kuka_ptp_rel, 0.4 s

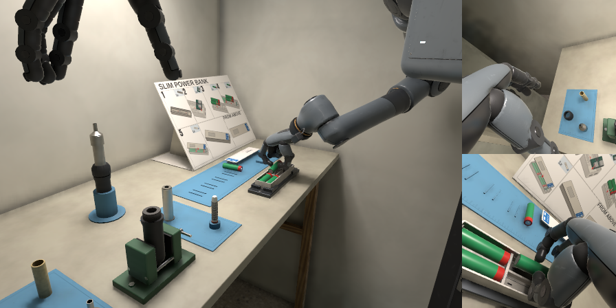R joints -47 31 -16 127 -31 -69 81, 272 -395 835, -4 -16 -99, 63 -77 10, 5, tips 17 30 108, 25 58 108, 6 45 64, -14 43 57. L joints 78 57 -60 97 -118 78 -123, 602 73 1142, 0 0 -100, -100 0 0, 96, tips 17 13 122, 29 -106 123, 6 -107 125, -18 -107 121. Torso joints 740. Base. Camera 529 403 1159, -14 -93 -33, -99 15 1

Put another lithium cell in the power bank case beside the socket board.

R: PTP_REL {A1 -0.26, A2 -0.31, A3 0.03, A4 0.03, A5 0.09, A6 1.22, A7 0.68}
R: GRIP(0.0)
